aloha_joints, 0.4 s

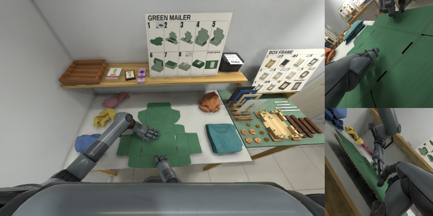R joints -32 30 -56 102 -107 -35 101, 251 5 24, 53 5 -84, 75 44 50, 18, tips 18 22 108, 26 70 109, 6 44 75, -13 40 67. L joints 6 28 -27 95 66 -75 -76, 423 130 -14, 1 -5 -100, 14 99 -5, 29, tips 58 -103 74, 33 -144 95, 6 -154 99, -22 -143 99. Torso joints 768. Base. Head 0 53. Camera 122 1 715, 60 0 -80, 0 -100 0
[0.103, 0.490, -0.477, 1.667, 1.150, -1.305, -1.331, 0.30, 0.058, -0.103, 0.074, 0.033, -0.144, 0.095, 0.006, -0.154, 0.099, -0.022, -0.143, 0.099, -0.566, 0.519, -0.984, 1.773, -1.865, -0.606, 1.758, 0.19, 0.018, 0.022, 0.108, 0.026, 0.070, 0.109, 0.006, 0.044, 0.075, -0.013, 0.040, 0.067, 0.768, 0.000, 0.000, 0.000, 0.000, 0.926]

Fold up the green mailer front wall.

[0.113, 0.487, -0.509, 1.658, 1.099, -1.305, -1.299, 0.16, 0.058, -0.103, 0.074, 0.034, -0.142, 0.098, 0.006, -0.147, 0.108, -0.022, -0.144, 0.097, -0.694, 0.376, -0.857, 1.918, -1.590, -0.397, 1.334, 0.17, 0.017, 0.024, 0.107, 0.026, 0.070, 0.109, 0.006, 0.044, 0.075, -0.013, 0.040, 0.067, 0.768, 0.000, 0.000, 0.000, 0.000, 0.926]
